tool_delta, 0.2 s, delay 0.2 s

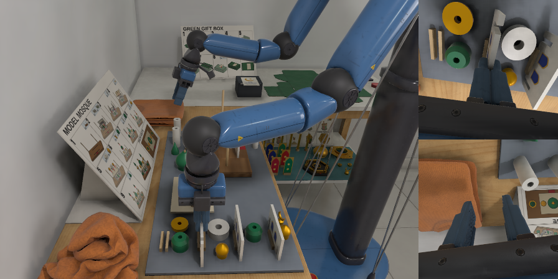R -110 446 1056, -33 94 -7, 21 0 -98, 40. L -7 502 487, 0 100 0, 100 0 4, 5. Base. Camera 574, 1 51 86, 100 -2 0

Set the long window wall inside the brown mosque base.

R500500500 L533504449502501500495 B500500500
